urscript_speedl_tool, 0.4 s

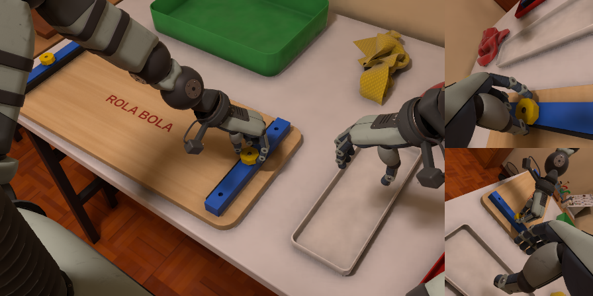R 165 562 440, 0 100 0, -80 0 59, 53, tips 12 6 104, 18 72 105, 3 72 105, -10 72 102. L -5 666 572, 2 100 1, -99 2 -14, 12, tips -3 -22 105, 28 -55 106, 5 -38 58, -9 -35 52. Base. Camera 1485, -6 75 66, 100 8 0

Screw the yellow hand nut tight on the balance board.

speedl(in_tool([0.000, 0.000, 0.000, 0.00, 0.00, 0.00]), a=5) # right
rq_move(88) # right
set_thumb([0.000, 0.000, 0.000]) # right
set_index([0.000, 0.000, 0.000]) # right
set_middle([0.000, 0.000, 0.000]) # right
set_ring([0.000, 0.000, 0.000]) # right
speedl(in_tool([0.000, 0.000, 0.000, 0.00, 0.00, 0.00]), a=5) # left
rq_move(176) # left
set_thumb([0.042, 0.020, 0.001]) # left
set_index([-0.038, -0.019, 0.000]) # left
set_middle([0.000, 0.000, 0.000]) # left
set_ring([0.000, 0.000, 0.000]) # left
set_base([0.000, 0.000, 0.000])
